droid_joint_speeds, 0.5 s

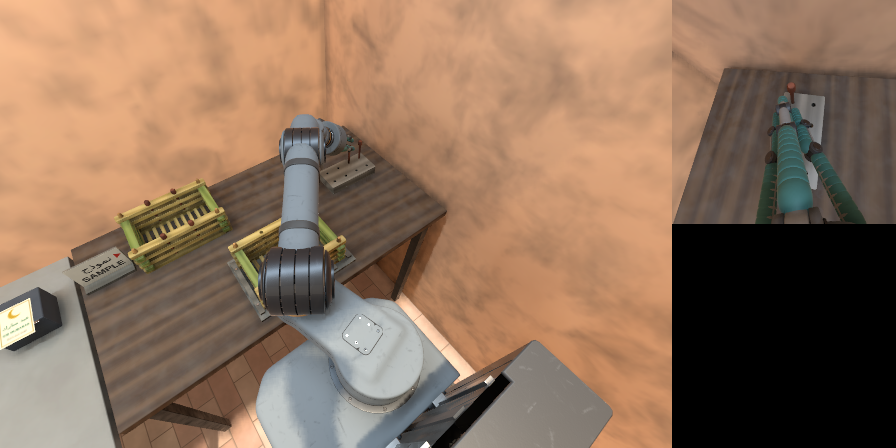R joints -16 51 79 48 -80 32 56, 697 -449 124, 26 -71 -65, -70 -61 38, 19. Torso joints 854. Base. Camera -1 125 859, 48 -35 -80, -59 -80 0

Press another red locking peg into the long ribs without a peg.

[-0.01, 0.00, -0.11, 0.08, 0.05, 0.01, -0.06, 1.00, 0.000, 0.000, 0.000, 0.000]
